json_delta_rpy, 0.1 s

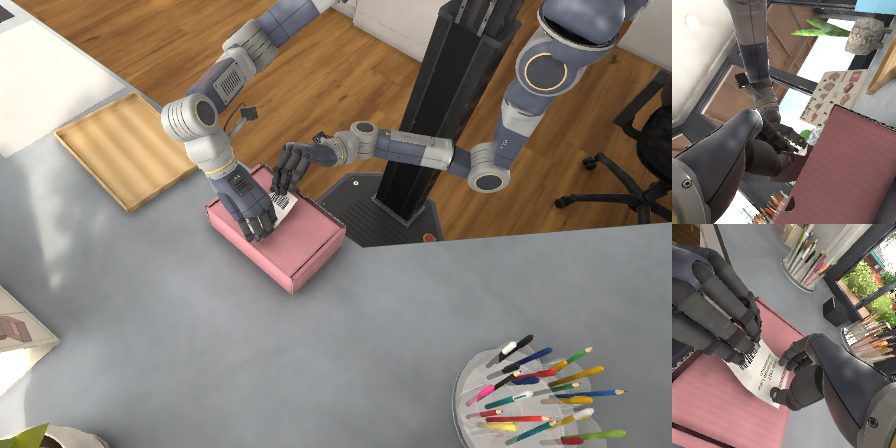R 543 -57 844, 0 1 -100, -3 100 1, 35, tips 15 22 125, 21 72 125, 4 72 125, -13 73 122, -28 74 109. L 465 -73 862, 91 13 -39, -40 47 -78, 0, tips 16 -39 124, 21 -49 125, 4 -46 125, -12 -47 122, -27 -49 110. Base. Camera 807 282 1554, -45 -26 -86, -65 75 11

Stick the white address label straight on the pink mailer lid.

{"right": {"position": {"x": -0.2, "y": -0.1, "z": -2.7}}}
